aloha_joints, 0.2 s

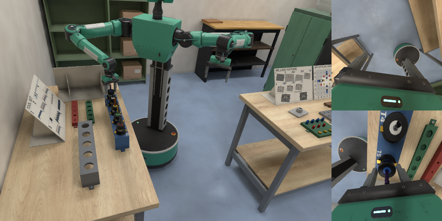R joints 87 41 -110 118 -103 72 -161, 468 -155 154, 0 0 -100, 87 -49 -1, 57. L joints 8 100 4 108 103 -98 18, 437 548 424, 0 0 -100, 0 -100 0, 110. Torso joints 745. Base. Camera 1658 649 960, -79 -25 -56, -36 93 9
[0.141, 1.740, 0.068, 1.882, 1.797, -1.716, 0.323, 1.00, 1.515, 0.718, -1.912, 2.064, -1.792, 1.256, -2.813, 0.52, 0.745, 0.000, 0.000, 0.000]

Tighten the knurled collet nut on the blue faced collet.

[0.144, 1.738, 0.066, 1.882, 1.796, -1.717, 0.322, 1.00, 1.516, 0.717, -1.912, 2.065, -1.791, 1.258, -2.812, 0.19, 0.745, 0.000, 0.000, 0.000]
